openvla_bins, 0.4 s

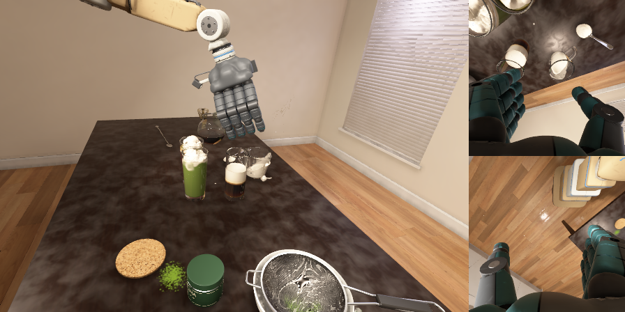R -519 -60 -253, -7 90 44, 43 -37 82, 156, tips 0 -96 181, 43 93 184, 14 93 184, -14 93 184, -43 93 184. L 37 -109 725, 34 86 39, 13 -46 88, 104, tips 0 67 180, 43 -63 184, 14 -63 184, -14 -63 184, -43 -63 184. Camera 437, 7 -90 -44

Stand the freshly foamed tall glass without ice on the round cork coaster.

128 128 128 128 128 128 255 128 128 128 128 128 128 128 128 128 128 128 128 128 128 128 107 147 80 127 93 126 171 128 128 128 128 128 128 128 128 128 128 128 128 128 128 128
